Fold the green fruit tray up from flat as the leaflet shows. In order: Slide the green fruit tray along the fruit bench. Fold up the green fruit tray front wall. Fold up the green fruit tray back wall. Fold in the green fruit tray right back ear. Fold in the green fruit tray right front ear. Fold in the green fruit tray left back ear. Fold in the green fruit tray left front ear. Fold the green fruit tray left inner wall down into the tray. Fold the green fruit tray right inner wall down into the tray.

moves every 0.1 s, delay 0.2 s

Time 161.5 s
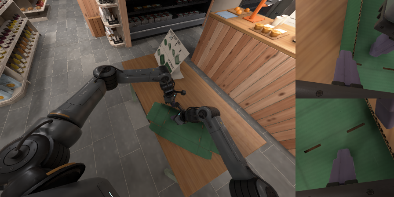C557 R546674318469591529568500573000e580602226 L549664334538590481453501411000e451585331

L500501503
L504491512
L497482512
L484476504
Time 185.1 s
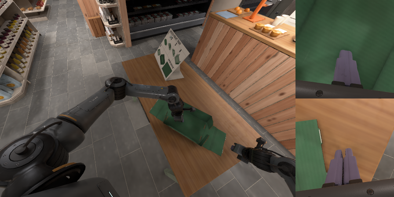C557 R634672267524593530583496445021e608596174 L563674312541590488473500404000e462596325

R502504497
R498505500
R492507504500500501500
R490505505
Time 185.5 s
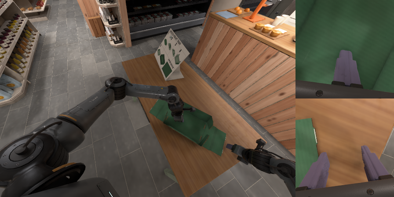C557 R635674266524592530583496444061e608597173 L563674312541590488473500404000e462596325

R492502504
R493501503
R492501504501500501500
R493500503503500504500
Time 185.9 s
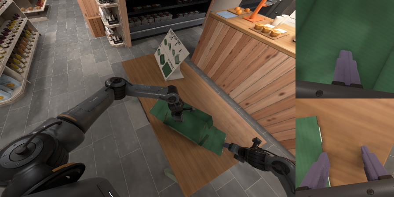C557 R632675268524593529583496444059e607598175 L563674312541591488473500404000e462596326

R493498503505499507500
R493496504506499509500
R492496504508499512500
R491496505510499515500
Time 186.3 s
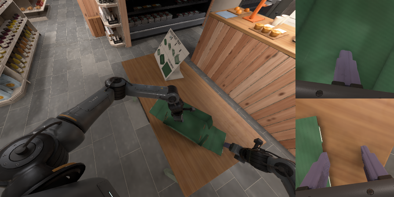C557 R632674268517593533583505444059e607598173 L563674312541591488473500404000e462596326

R490495505511499516500
R489495506511500515500
R488496507510500515500
R486497508509499513500
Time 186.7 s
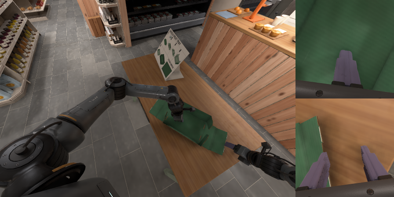C557 R631671269499589547579529446059e607598168 L563674312541591488473500404000e462596326

R485497509508499511500
R482499511507499510500
R480500512506500509500
R481499511505500508500
